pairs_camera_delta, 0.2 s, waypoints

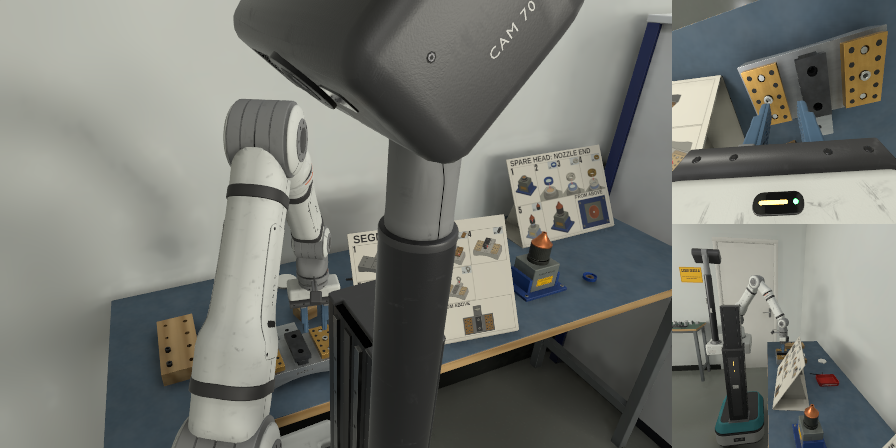R -49 231 1048, 1 88 48, -98 10 -17, 31. Base. Camera 806, 0 -88 -47

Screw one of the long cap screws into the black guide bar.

position x=-12 y=-4 z=-6 rotation rx=+0.0 ry=-7.9 rz=-4.3
